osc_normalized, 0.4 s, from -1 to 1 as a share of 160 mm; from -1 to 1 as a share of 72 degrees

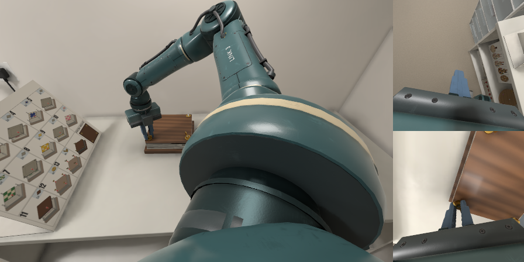R 450 -448 81, 0 0 -100, -52 -85 0, 12. L 428 251 203, 37 -1 -93, -1 -100 0, 0. Base. Head -64 40. Camera 66 -77 522, 33 -69 -64, -90 -43 0

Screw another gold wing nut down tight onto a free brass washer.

[-0.004, 0.002, -0.002, 0.000, 0.000, -0.621, 0.83, 0.000, 0.000, 0.000, 0.000, 0.000, 0.000, 1.00, 0.000, 0.000, 0.000, 0.000, 0.000]
